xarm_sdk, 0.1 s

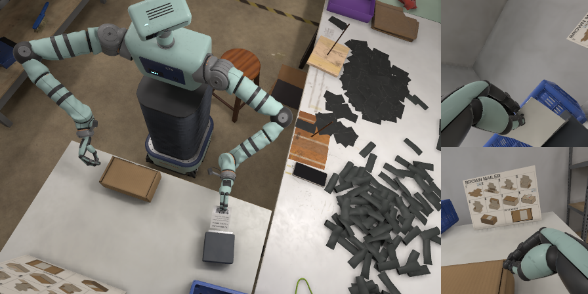R 545 -125 879, 26 78 -57, 95 -32 0, 0, tips 10 42 102, 17 38 103, 2 42 104. L 555 415 880, 84 20 -50, -49 -12 -86, 0, tips 13 -38 103, 17 -47 104, 3 -47 104. Base. Camera 819 379 1992, -42 -4 -91, -30 95 10
right.set_servo_cartesian([545.0, -125.0, 879.4, -179.8, -55.4, 71.2])
right.set_gripper_position(0)
right.move_thumb(10.2, 42.3, 101.6)
right.move_index(17.1, 38.0, 103.3)
right.move_middle(2.2, 41.9, 103.8)
left.set_servo_cartesian([555.5, 415.5, 880.1, -120.2, -0.1, -76.9])
left.set_gripper_position(0)
left.move_thumb(12.7, -37.9, 103.4)
left.move_index(17.3, -46.6, 104.2)
left.move_middle(3.3, -46.8, 104.3)
base.move(0.0, 0.0, 0.0)

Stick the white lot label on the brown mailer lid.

right.set_servo_cartesian([544.9, -125.3, 879.5, -179.7, -55.5, 71.2])
right.move_thumb(16.6, 65.7, 87.0)
right.move_index(15.7, 22.8, 94.0)
right.move_middle(4.1, 33.5, 99.1)
left.set_servo_cartesian([553.5, 399.2, 900.2, -120.2, -0.1, -76.9])
left.move_thumb(13.6, -45.6, 100.1)
left.move_index(17.0, -40.2, 101.7)
left.move_middle(4.2, -42.8, 102.3)
base.move(-0.1, -0.1, 0.0)
